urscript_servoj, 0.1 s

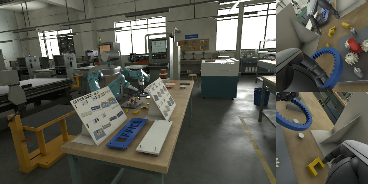R joints 65 33 -27 95 62 -90 -11, 595 -210 102, 0 0 -100, 71 70 0, 58, tips 15 -3 125, 15 96 126, 6 44 74. L joints 81 28 -62 113 57 -78 32, 515 19 105, 3 -5 -100, -72 69 -5, 10, tips 15 -34 124, 21 -58 126, 4 -59 125. Torso joints 208. Base. Camera 1495 -1387 518, -57 79 -23, 82 58 -6
servoj([1.1266, 0.5780, -0.4638, 1.6518, 1.0826, -1.5735, -0.1901]) # right
rq_move(100) # right
set_thumb([0.015, -0.003, 0.125]) # right
set_index([0.015, 0.096, 0.126]) # right
set_middle([0.006, 0.044, 0.074]) # right
servoj([1.4083, 0.4859, -1.0888, 1.9652, 0.9882, -1.3625, 0.5645]) # left
rq_move(229) # left
set_thumb([0.015, -0.034, 0.124]) # left
set_index([0.021, -0.058, 0.126]) # left
set_middle([0.004, -0.059, 0.125]) # left
set_torso([0.208])
set_base([0.000, 0.000, 0.0000])

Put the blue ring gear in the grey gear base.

servoj([1.1258, 0.5783, -0.4631, 1.6522, 1.0831, -1.5728, -0.1902]) # right
set_thumb([0.015, -0.004, 0.125]) # right
set_index([0.015, 0.097, 0.126]) # right
servoj([1.4136, 0.3724, -1.1229, 1.9464, 1.0044, -1.3288, 0.4826]) # left
rq_move(255) # left
set_thumb([0.017, -0.053, 0.116]) # left
set_index([0.020, -0.043, 0.120]) # left
set_middle([0.004, -0.054, 0.122]) # left
set_base([0.000, 0.000, -0.0001])
